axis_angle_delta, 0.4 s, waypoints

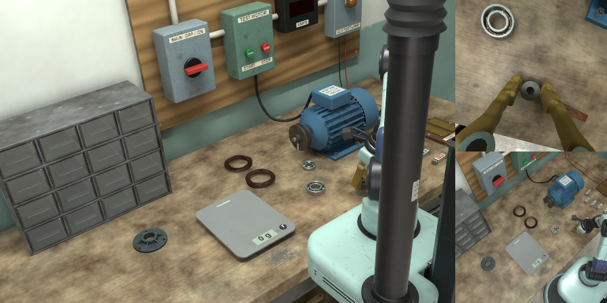R 292 -184 41, 36 4 -93, 10 -99 0, 30. Camera -406 611 758, 75 -43 -50, -55 -83 -11

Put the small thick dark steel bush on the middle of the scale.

position: 0.2 1.1 2.6; rotation: 0.99 -0.15 -0.01 0.3; gripper: 0.0
